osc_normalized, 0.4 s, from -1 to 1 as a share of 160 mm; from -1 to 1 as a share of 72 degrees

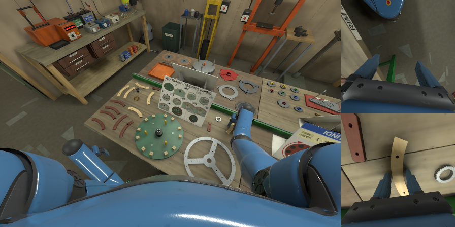R 528 -516 9, 0 0 -100, 48 88 0, 40. L 270 442 101, 0 0 -100, -50 86 0, 94. Base. Camera 101 -1 848, 55 -1 -83, -2 -100 0

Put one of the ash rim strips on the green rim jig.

[0.000, 0.000, 0.000, 0.000, 0.000, 0.000, 0.96, 0.000, 0.000, 0.000, 0.000, 0.000, 0.000, -1.00, 0.000, 0.000, 0.000]
